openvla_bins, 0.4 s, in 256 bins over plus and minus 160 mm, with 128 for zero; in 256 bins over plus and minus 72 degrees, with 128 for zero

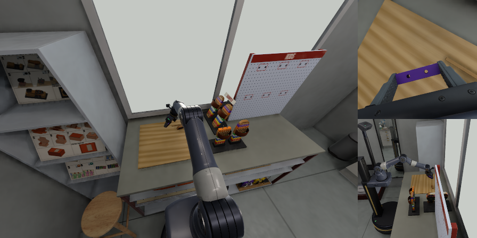R -91 35 1023, -39 59 70, 49 -51 71, 81. Base. Head -12 43. Camera 843, 0 -73 -68

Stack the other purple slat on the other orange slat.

179 124 101 100 178 166 162 128 128 128 128 128
